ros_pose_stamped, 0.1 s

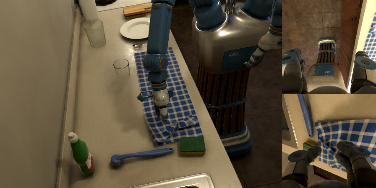R 527 -486 90, 37 0 -93, -93 0 -37, 32, tips 0 -28 116, 15 27 117, -15 27 117. L 494 -68 249, 0 0 -100, 0 -100 0, 115, tips 0 72 116, 15 -71 117, -15 -71 117. Camera 1161 -578 850, -71 2 -70, 14 98 -12
right_pose: {position: {x: 0.5270, y: -0.4859, z: 0.0898}, orientation: {x: -0.695, y: 0.695, z: -0.132, w: 0.130}}
right_gripper: {position: 0.0324}
right_thumb: {thumb_x: 0.0000, thumb_y: -0.0283, thumb_z: 0.1163}
right_index: {index_x: 0.0148, index_y: 0.0265, index_z: 0.1173}
right_middle: {middle_x: -0.0154, middle_y: 0.0268, middle_z: 0.1174}
left_pose: {position: {x: 0.4939, y: -0.0679, z: 0.2495}, orientation: {x: 1.000, y: 0.000, z: -0.001, w: 0.000}}
left_gripper: {position: 0.1146}
left_thumb: {thumb_x: 0.0000, thumb_y: 0.0720, thumb_z: 0.1156}
left_index: {index_x: 0.0152, index_y: -0.0707, index_z: 0.1173}
left_middle: {middle_x: -0.0152, middle_y: -0.0706, middle_z: 0.1173}

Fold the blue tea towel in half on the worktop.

right_pose: {position: {x: 0.5204, y: -0.4856, z: 0.0904}, orientation: {x: -0.696, y: 0.697, z: -0.121, w: 0.123}}
right_gripper: {position: 0.0323}
right_index: {index_x: 0.0148, index_y: 0.0264, index_z: 0.1173}
right_middle: {middle_x: -0.0153, middle_y: 0.0268, middle_z: 0.1173}
left_pose: {position: {x: 0.4940, y: -0.0685, z: 0.2496}, orientation: {x: 1.000, y: 0.000, z: 0.000, w: 0.000}}
